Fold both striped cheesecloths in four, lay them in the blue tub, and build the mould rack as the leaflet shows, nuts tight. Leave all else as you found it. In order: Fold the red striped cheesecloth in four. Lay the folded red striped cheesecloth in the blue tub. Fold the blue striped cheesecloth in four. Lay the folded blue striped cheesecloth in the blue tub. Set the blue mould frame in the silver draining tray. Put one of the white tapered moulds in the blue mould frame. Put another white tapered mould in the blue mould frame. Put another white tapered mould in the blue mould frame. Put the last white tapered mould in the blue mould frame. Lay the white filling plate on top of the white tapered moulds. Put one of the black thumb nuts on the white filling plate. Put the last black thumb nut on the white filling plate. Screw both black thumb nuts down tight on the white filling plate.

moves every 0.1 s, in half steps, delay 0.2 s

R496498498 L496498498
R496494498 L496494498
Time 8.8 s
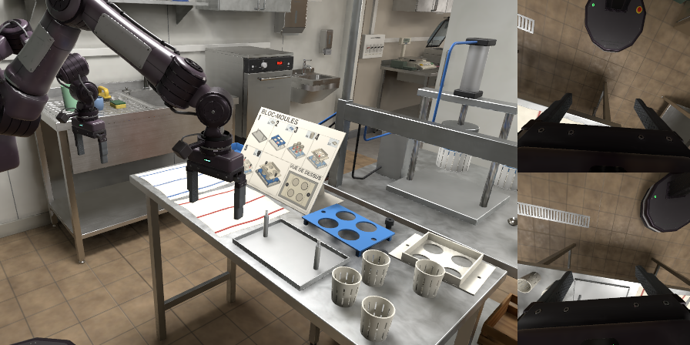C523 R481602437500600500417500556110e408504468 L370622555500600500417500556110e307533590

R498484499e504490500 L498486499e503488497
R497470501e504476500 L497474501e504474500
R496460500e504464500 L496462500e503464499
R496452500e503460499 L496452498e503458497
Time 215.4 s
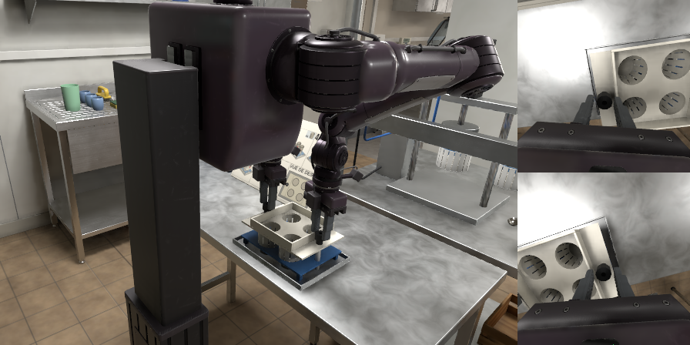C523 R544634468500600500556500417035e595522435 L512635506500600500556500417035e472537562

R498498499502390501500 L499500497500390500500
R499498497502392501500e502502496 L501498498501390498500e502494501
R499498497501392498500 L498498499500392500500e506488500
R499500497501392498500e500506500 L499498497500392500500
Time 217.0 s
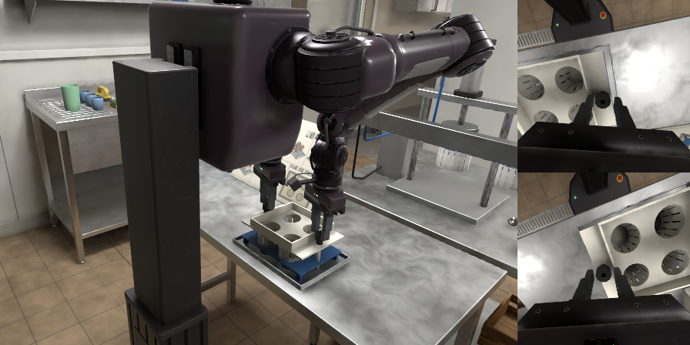C523 R544635468500600500456500590035e592515441 L511635506500600500457500590035e470541562

L499498497
hold
hold
hold
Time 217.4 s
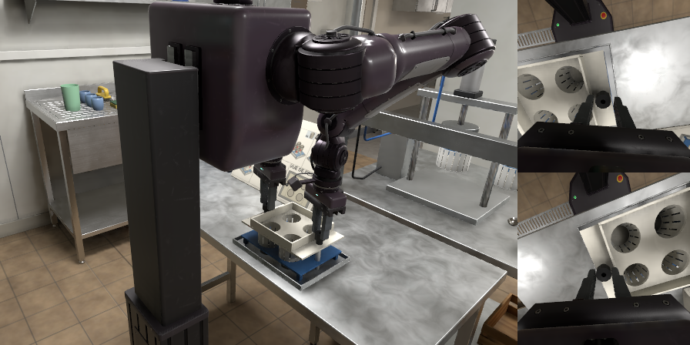C523 R544634468500600500456500590028e592515441 L512635506500600500457500590029e470541562

R499500497500508500500 L498498499502508501500
R499500497500548500500 L498498499502546501500
R499500497500588500500 L497500501500588500500
R499500497500606500500 L498500499500606500500e510480502
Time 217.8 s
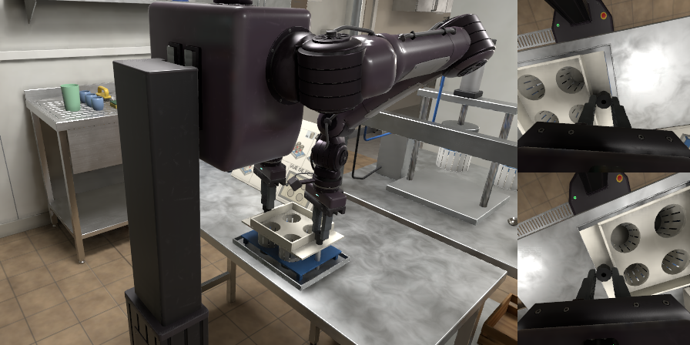C523 R544634468500600500458500591027e592515441 L512635506500600500459500591026e471541562

R499500497500608500500 L498498499503610499500
R499500497500608500500 L500498500503610499500
R500500496500610500500 L500498500502608501500
R500500496500610500500e508524480 L500498500500608500500e516478498
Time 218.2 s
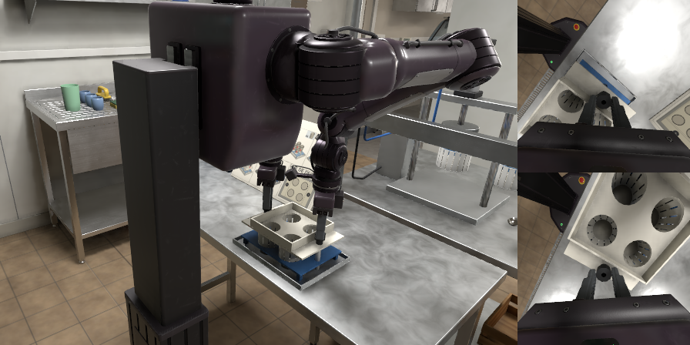C523 R544635468500600500531500595027e595521437 L512635506500600500531500595025e472538562

R500500496500608500500 L500498500500610500500
R500500496500608500500 L500498500502610501500
R500500496499610502500 L500498500503610499500e517480496
R500500496499608502500 L500498500501608498500
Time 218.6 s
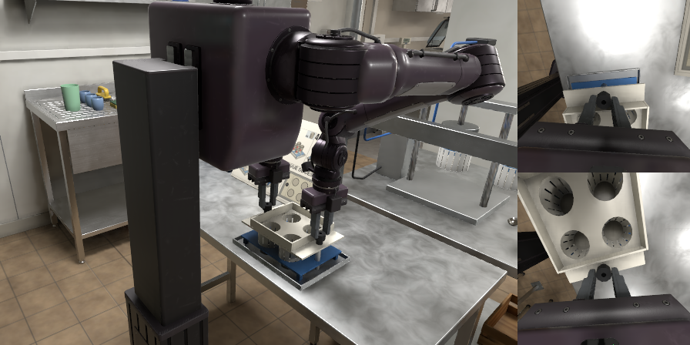C523 R544635468500600500591500541027e597527433 L512635506500600500591500541025e475534562

R500500496500608500500 L500498500500608500500
R498500495500610500500e501520487 L500498500500610500500e517476496
R498500495499610502500 L500498500501610498500
R498500495499608502500 L500498500501608498500
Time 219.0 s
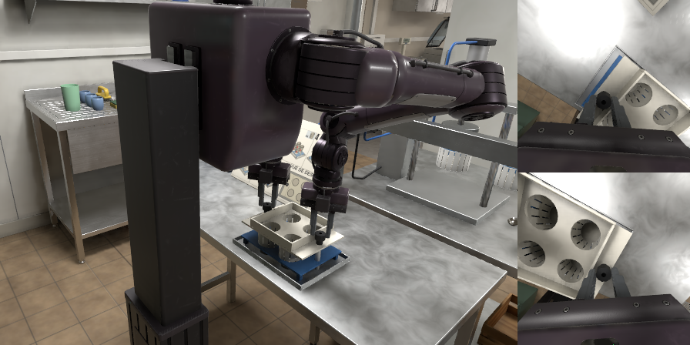C523 R544635468500600501592500461027e598534428 L512635506500600500592500460025e478530561

R497500497499608502500 L500498500501608498500
R497500497500608500500e500518489 L500498500500610500500e509494499
R497500497500608500500e502498501 L500498500500610500500
R497500497499608502500e503494499 L500498500501608498500e505490498
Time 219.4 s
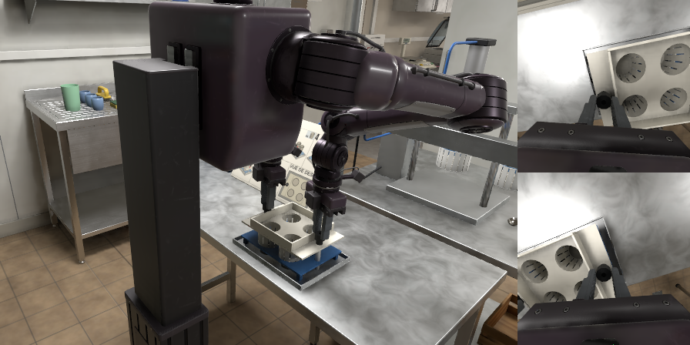C523 R545635468500600501533501405027e598539425 L512635506500600500532500405025e481526561

R497500497499610502500e502502496 L500500500501608498500e496500500
R499500497500610500500e499498502 L500500500500608500500
R499500497500608500500 L500500500500610500500e494508504
R499500497499608502500e500498500 L500500500500610500500
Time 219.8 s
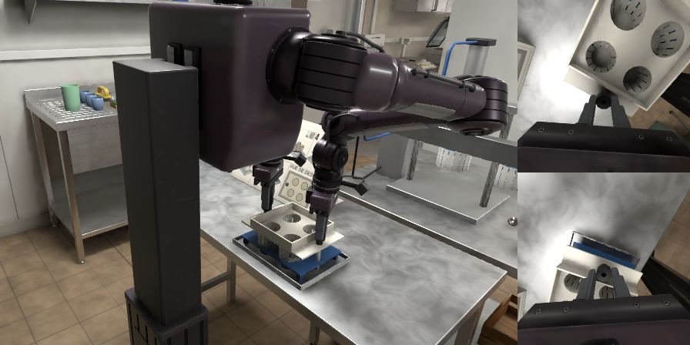C523 R545635468500600501452501412027e598539425 L512635506500600500452500412025e482525560

R499500497499610502500e501492503 L500498500500608500500e502494501
R499500497499610502500 L500498500500608500500e497502503
R499498497499602502500 L500500500501602498500
R499498497500562500500 L500498500501564498500
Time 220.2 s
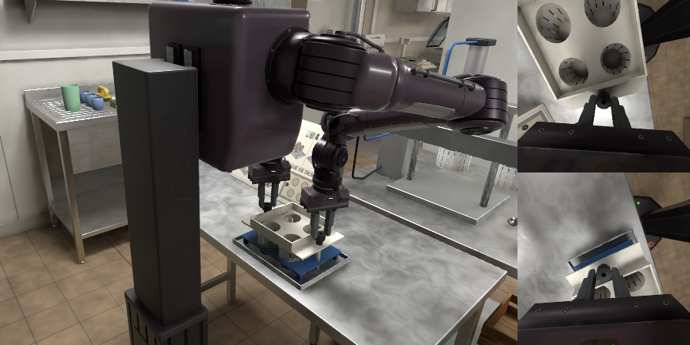C523 R544635468500600501403500476027e598539425 L512635506500600500403500477025e482524560

R499498497500522500500
hold
hold
R499498497500498500514 L500498500502500501515
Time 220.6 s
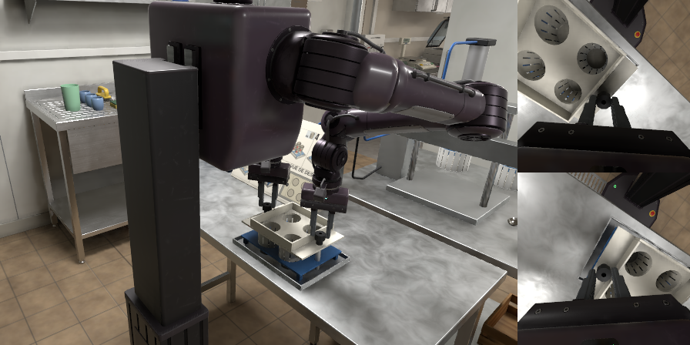C523 R544635468500600501403500525027e598541424 L512635506500600500403500525025e482524560

R499498497500498500508 L500498500502500501510
L500498500501498498500
hold
hold
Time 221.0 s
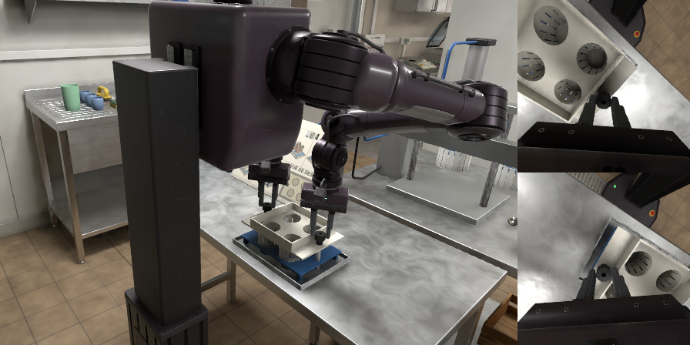C523 R544635468500600501403500525027e598541424 L512635506499600500403499526025e483524560

hold
R500500500500492500500 L499500497500492500500
R500500500500454500500 L499500497500454500500
R497498501500412500500e502480512 L498498499500412500500
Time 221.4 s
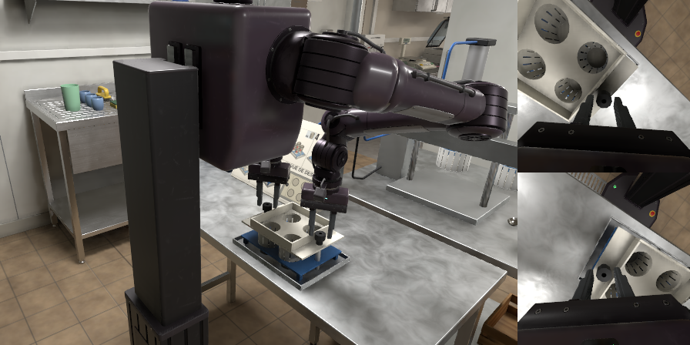C523 R544635468500600501403500525035e598541424 L512635506500600500403500525035e482524560

R497498501500394500500 L496498498500394500500
R497498501500392500500 L498498499500392500500
R498498499500392500500e501474513 L498498499500392500500
R499498497501392498500 L499498497500392500500
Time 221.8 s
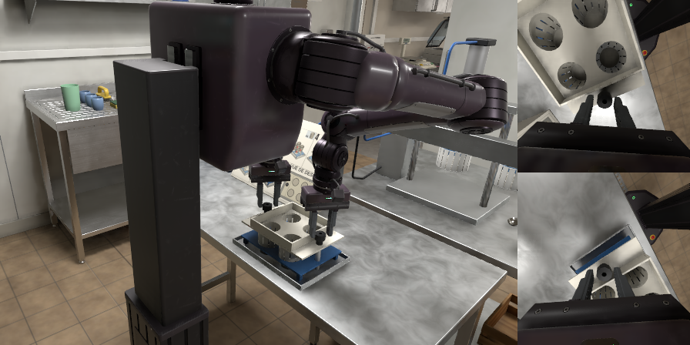C523 R545635468500600500405500470035e598538426 L512635506500600500404500471035e479528561

R498498499501390498500 L499498497500390500500e491514501
R499498497500392500500 L499500497500390500500
R499498497500392500500e498470514 L499498497500392500500
R498498499500390500500 L498498499502392501500
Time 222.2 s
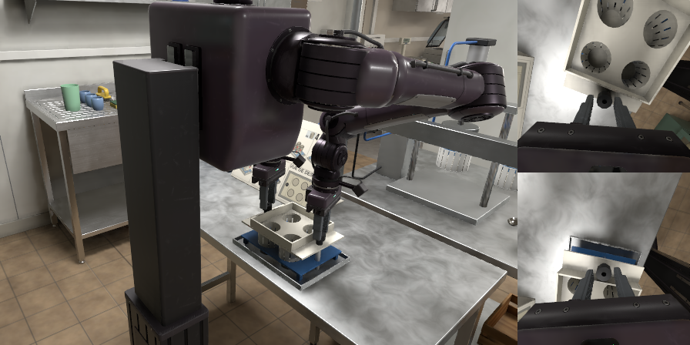C523 R544635468500600500458500409035e597533429 L512635506500600500457500410035e476532562

R498500499500392500500 L499500497503392499500
R499500497500392500500e496474516 L499500497501390498500
R499498497502390501500 L498498499500390500500
R499498497502390501500e492470520 L498498499500392500500
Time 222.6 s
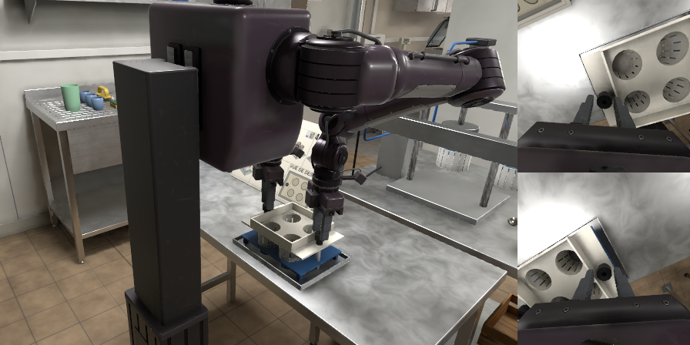C523 R544635469500600500538500408035e597527433 L512635506500600500538500407035e474536562

R499500497501392498500 L499500497500392500500
R501498498501392498500 L499500497500392500500e496510498
R499498497500392500500e496488505 L499500497500390500500e506492500
R499498497500392500500 L499498497500392500500
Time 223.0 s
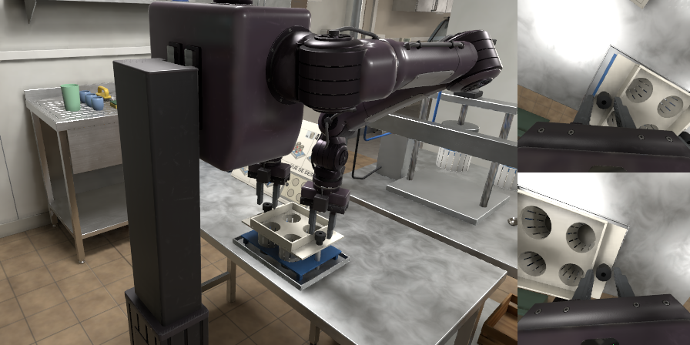C523 R544635468500600500594500466035e595520437 L512635506500600500594500466035e471540562

R499500497500392500500e502504496 L501498498500392500500e496506498
R498500499500390500500 L499498497500390500500e503498499
R499500497500390500500e502504494 L499500497500390500500e509490499
R501498498500392500500 L499500497500392500500
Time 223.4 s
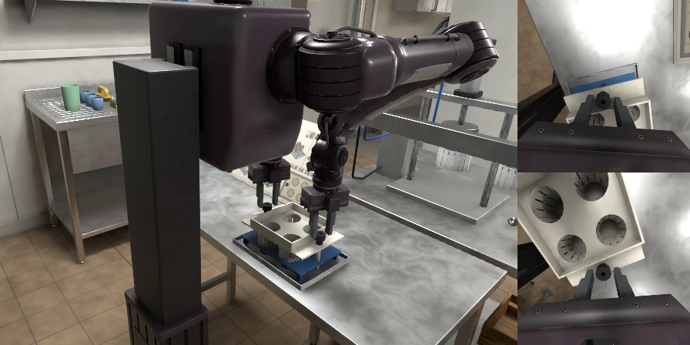C523 R544635468500600500588500547035e594518438 L512635506500600500589500546035e470541562

R499498497500392500500e501500498 L499498497500392500500
R498498499501390498500e501500498 L498498499500392500500e503496499
R499500497500392500500 L498500499500392500500e506490500
R501500498500400500500 L499498497500398500500
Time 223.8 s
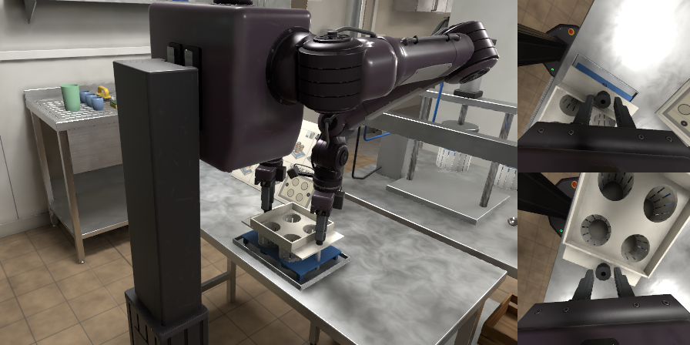C523 R544634468500600500525500597035e594518439 L512635506500600500525500597035e470541562

R500498500500438500500 L499498497500436500500
R496498498500478500500
hold
R499500497500500500486 L499500497500500500486
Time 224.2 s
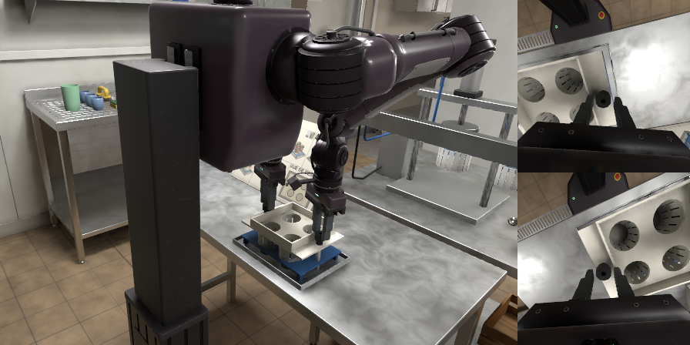C523 R544635468500600500458500591035e592515441 L512635506500600500458500591035e471541562

hold
hold
hold
hold
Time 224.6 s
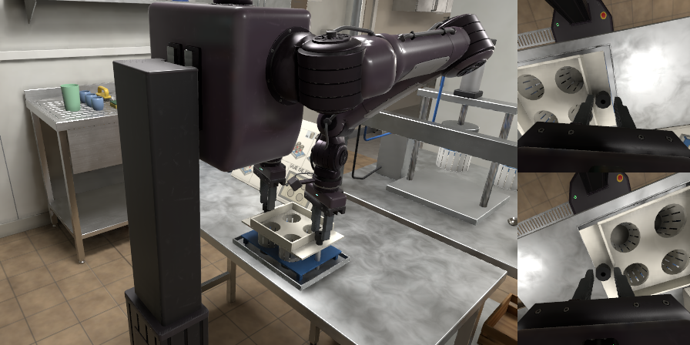C523 R544635468500600500456500590030e592515441 L512635506500600500457500590035e470541562

hold
R500498500500508500500 L498498499502508501500
R498498499500548500500 L498498499502546501500
R498498499500588500500 L500498500500588500500e508484501
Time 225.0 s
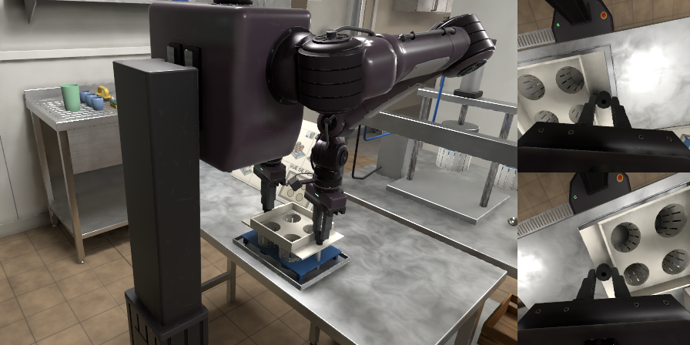C523 R544635468500600500457500590027e592515441 L512635506500600500458500591026e470541562

R498498499502606501500 L498498499500606500500
R498498499502608501500 L498498499500608500500
R498498499500608500500 L497498501500610500500e510480502
R498498499500608500500 L499498502500610500500
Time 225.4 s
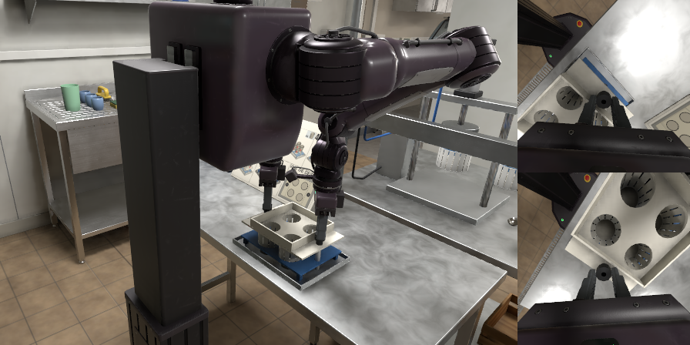C523 R544635468500600500521500598027e594520438 L512635506500600500521500598026e472539562

R498500499500608500500 L499498502502610501500
R498500499500610500500e508522482 L500498500503608499500e520478498
R498500499500610500500 L500498500501608498500
R498500499500608500500 L500498500500610500500
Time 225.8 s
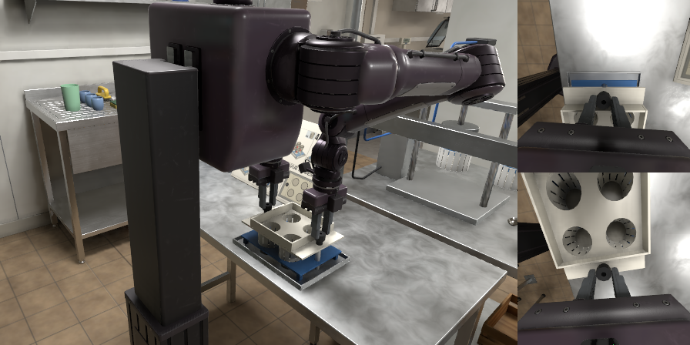C523 R544635468500600500586500551027e596527433 L512635506500600500587500550025e474536562

R498500499502608501500 L500498500500610500500e516476498
R500500500502610501500 L500498500501608498500
R500500500500610500500 L500498500501608498500
R500500500499608502500e502520486 L500498500500610500500
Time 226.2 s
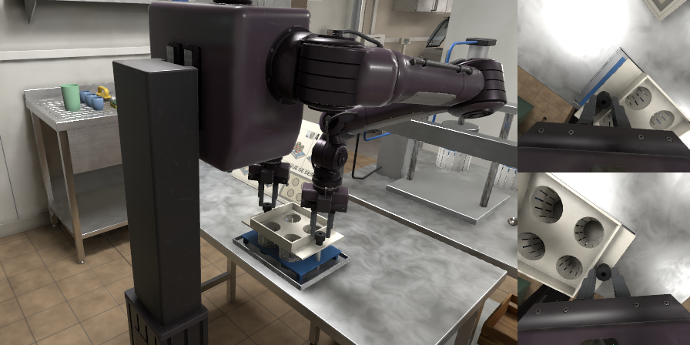C523 R544635468500600501595500470027e597532430 L512635506500600500595500470025e478531561

R500498500500608500500 L500498500500610500500
R500498500500610500500 L500498500500608500500e517476496
R500498500500610500500 L500498500500610500500e506490502
R500498500500608500500e501500498 L500498500500610500500
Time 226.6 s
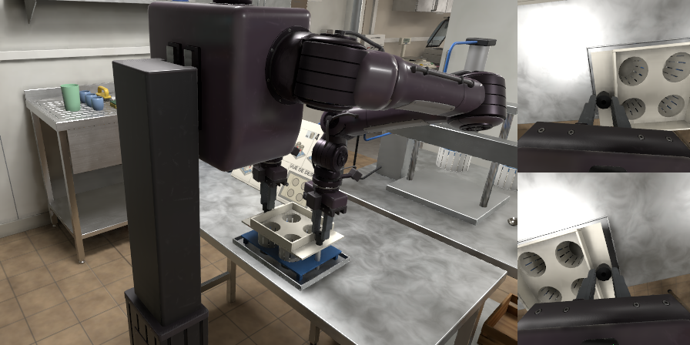C523 R544635468500600500542500409027e598537427 L512635506500600500542500409025e481527561

R500498500500608500500e502494501 L500498500500608500500e497500501
R500498500500610500500e501500498 L500498500500608500500e494506504
R500498500500610500500e501492503 L500498500500610500500
R500498500500608500500 L500498500500610500500e499498502
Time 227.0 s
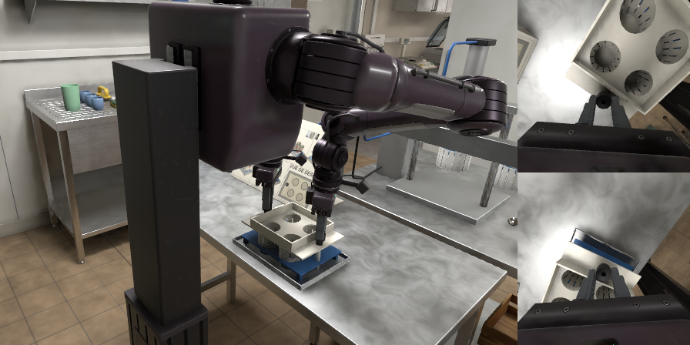C523 R544635468499600500461500408027e598539425 L512635506500600500461500408025e482525560

R500498500500608500500e499498502 L499498502500608500500
R501498498500610500500e502494501 L499498502500608500500e492500503
R501498498500610500500 L499498502500610500500e492504503
R499498497500600500500 L499498502500602500500
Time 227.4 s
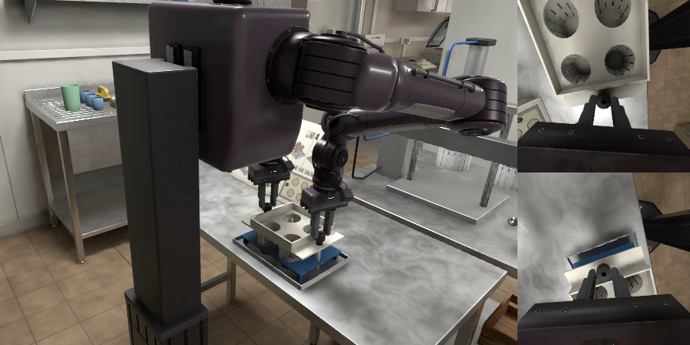C523 R544635468500600501406500467027e598539425 L512635506500600500406500467025e482525560

R499498497500562500500 L499498502502562501500
L499498502502522501500
hold
hold
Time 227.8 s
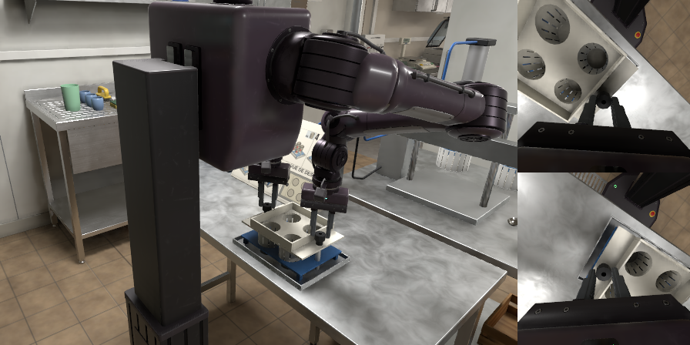C523 R544635468500600501403500525027e598542424 L512635506500600500403500525025e482524560

R499498497500500500500 L498500499500500500500
hold
hold
hold
L498498499500500500500
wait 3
R499498497500500500514 L498498499500500500514
R499498497500500500508 L498498499500500500510
hold
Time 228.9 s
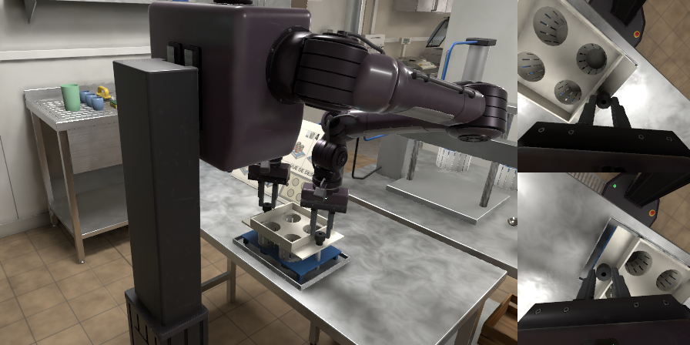C523 R544635468500600501403500525027e598542424 L512635506500600499404500527025e482524560

hold
hold
R498500499 L499500497
hold
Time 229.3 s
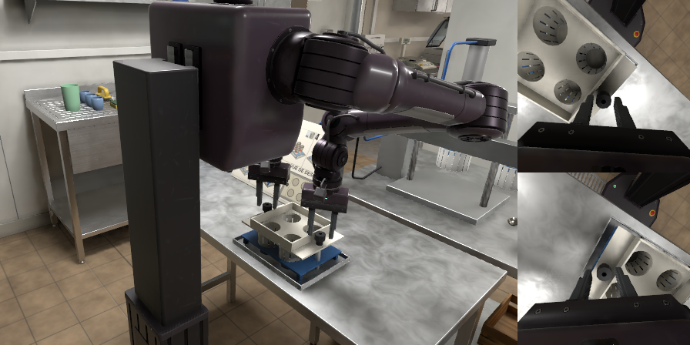C523 R545635468500600501403500525040e598541424 L512635506499600499404500527035e482524560

R498498499500470500500 L499498497503468499500
R498498499500426500500 L500498500503422499500
R499498497500400500500 L498498499500398500500
R498498499500392500500e501474513 L498498499500392500500
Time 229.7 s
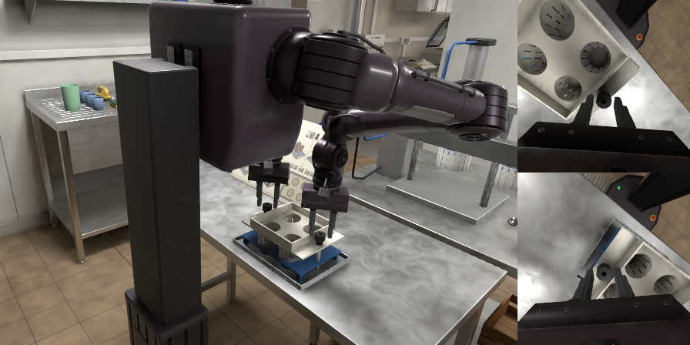C523 R545635468500600501400500509035e598541424 L512635506500600500400500509035e482525560

R498498499501390498500 L498498499500390500500
R496500498501390498500 L498498499501390498500
R498500499500392500500e498474516 L499498497501392498500e488516502
R500498500500392500500 L499500497500392500500
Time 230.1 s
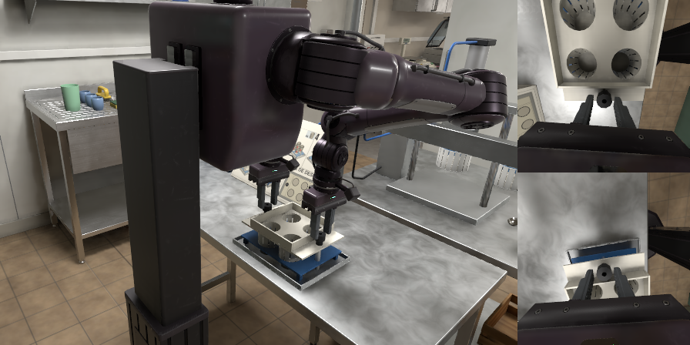C523 R545635468500600501426500433035e598536427 L512635506500600500426500433035e478530561

R499498497500392500500 L499500497500392500500
R499498497500392500500 L499498497500392500500
R499498497501390498500e495470517 L499498497500390500500e491514501
R499500497501390498500 L498500499500390500500
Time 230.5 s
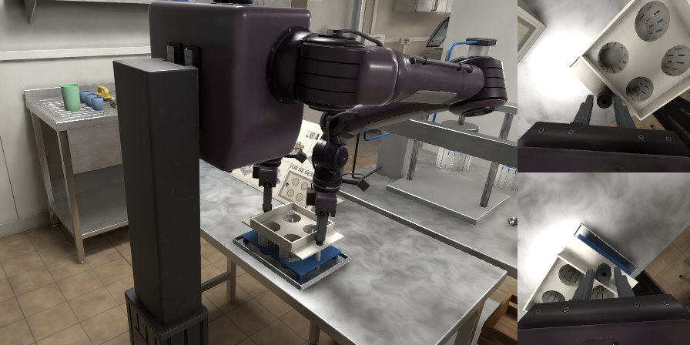C523 R544635468499600500499500400035e597531430 L512635506500600500499500400035e475534562

R498500499500392500500 L498500499500392500500
R498498499500392500500e491470518 L498498499502392501500
R499498497500392500500 L499498497502390501500
R499498497500392500500 L499500497500390500500e492514499
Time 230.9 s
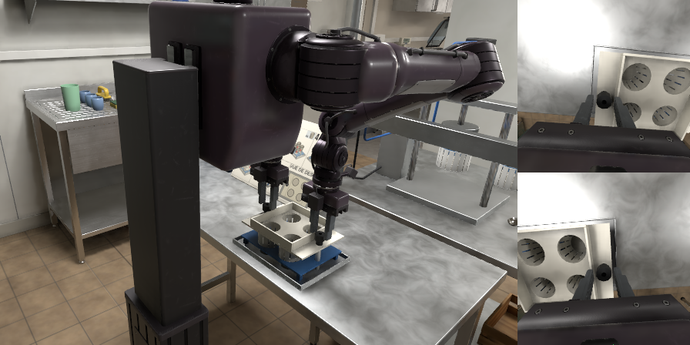C523 R544635468500600500574500432035e596525434 L511635506500600500573500432035e472538562

R499498497502392501500 L499500497501392498500e496506500
R499498497502390501500e498490504 L499500497500392500500e506492500
R499500497500390500500e500498500 L499498497500390500500
R499500497500392500500e500504500 L501498498500390500500
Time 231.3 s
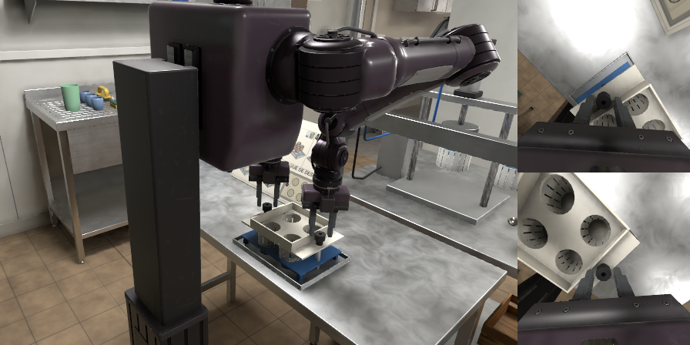C523 R544635468500600500600500509035e594519438 L511635506500600500600500509035e471541562

R500500500501392498500e499498502 L499498497500392500500e503498499
R498500499501392498500e501502498 L499500497500392500500e509490499
R499498497500390500500e501498498 L499498497500390500500
R499498497500392500500e502502494 L499498497500390500500e500500500
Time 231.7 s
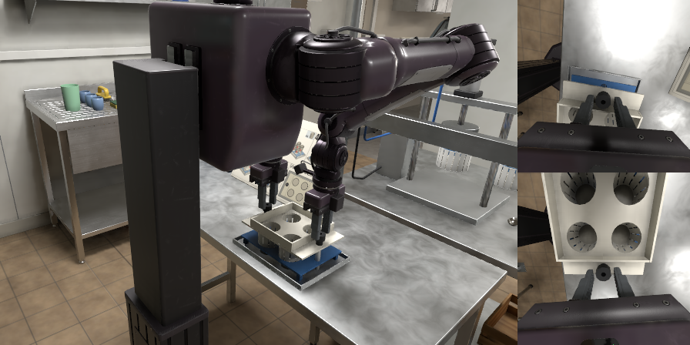C523 R544635468500600500561500579035e594519438 L512635506500600500560500580035e471540562

R501498498500392500500 L499498497500392500500e504494500
R499500497500392500500 L499500497500392500500
R498500499500420500500 L501500498500420500500
R498498499500464500500 L498498499500464500500
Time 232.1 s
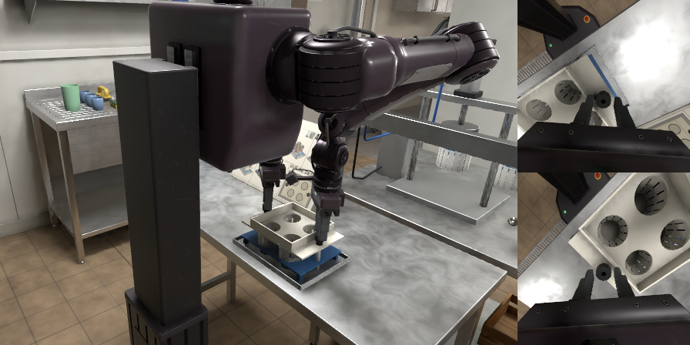C523 R545635468500600500482500598035e594518439 L512635506500600500482500598035e471540562

L498498499
R500500496500500500487 L499498497500500500486
hold
hold
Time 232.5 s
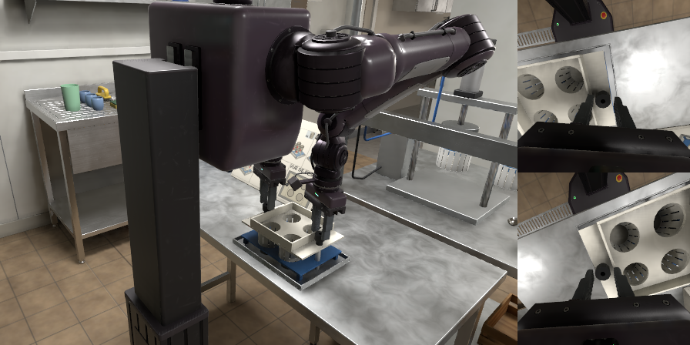C523 R544635469500600500457500590035e592515441 L512635506500600500456500590035e470541562

hold
hold
hold
R498498499500500500495
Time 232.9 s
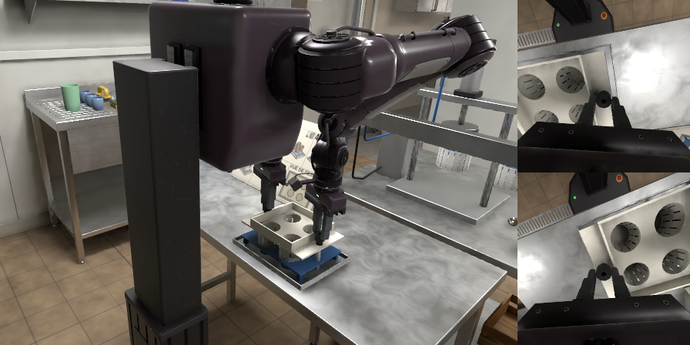C523 R544635468500600500457500590027e592515441 L512635506500600500457500590026e470541562

R498498499500530500500 L498500499502530501500
R498498499500574500500 L498500499502574501500e513486501
R498498499500600500500 L498500499500600500500
R498498499500608500500 L498500499500608500500
R498498499500608500500 L498500499500610500500e512480503
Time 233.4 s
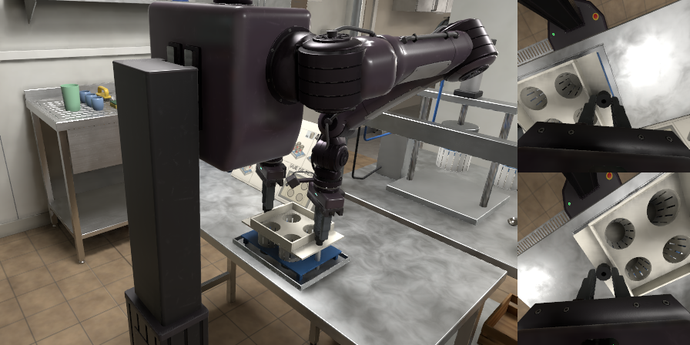C523 R544635468500600500483500599027e593517439 L512635506500600500482500598026e471540562

R498498499500608500500 L500500500500608500500
R498498499500610500500 L500500500501608498500
R498498499500610500500 L500500500501610498500e513480499
R498498499502608501500 L500500500501610498500
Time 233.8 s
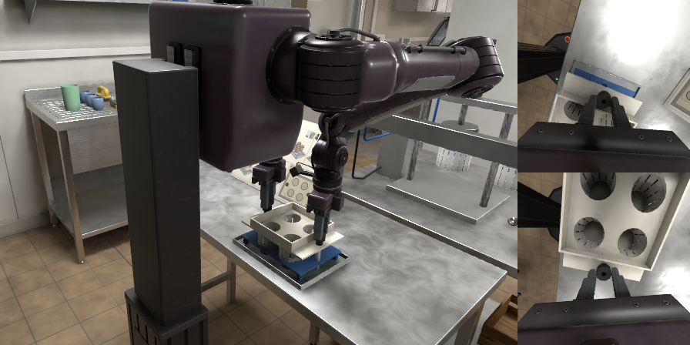C523 R544635468500600500560500580027e596524435 L512635506499600500560501580025e474536562

R498498499502608501500 L500500500503608499500
R500498500500610500500e504522484 L500500500503608499500e516480498
R500498500499610502500 L500500500500610500500
R500498500500608500500 L500500500500610500500
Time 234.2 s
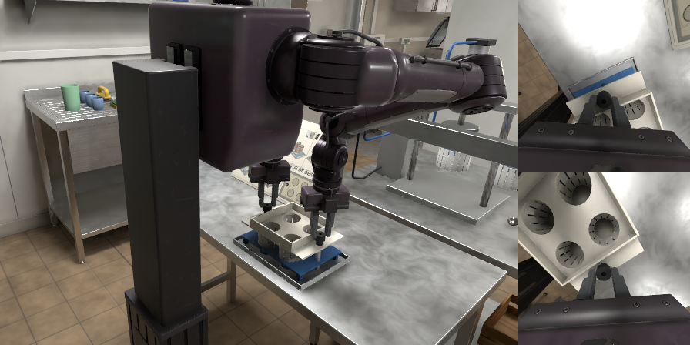C523 R544635468500600501600500509027e597531430 L512635506500600500600500509025e476532562

R500498500500608500500 L500500500500608500500e516476498
R500498500500610500500 L500500500500608500500
R500498500500610500500e500518489 L500500500501610498500
R500498500500608500500 L500500500501610498500e504492500
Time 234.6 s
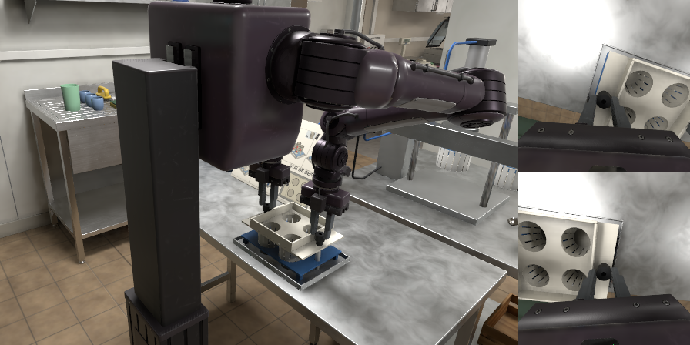C523 R544635468500600500574500432027e598537427 L512635506500600500574500433025e480528561

R500498500500608500500e501500498 L500500500500608500500
R500498500500610500500e500496500 L499500502500608500500e505494498
R498500499500610500500e501504498 L499500502500610500500e493504501
R498500499500470500500e500498500 L498500499500472500500e502502501
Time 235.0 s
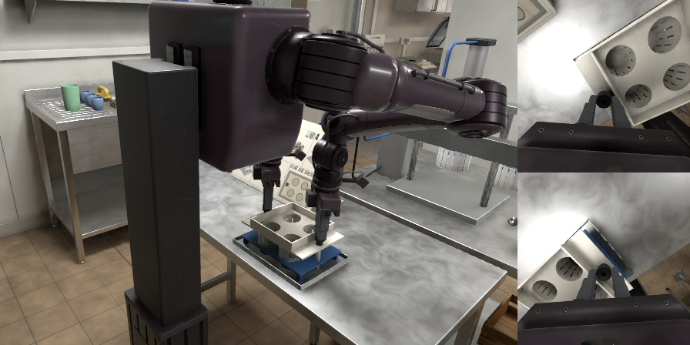C523 R544635468500600500499500400027e598539425 L512635506500600500500500400025e482525560

hold
hold
hold
hold
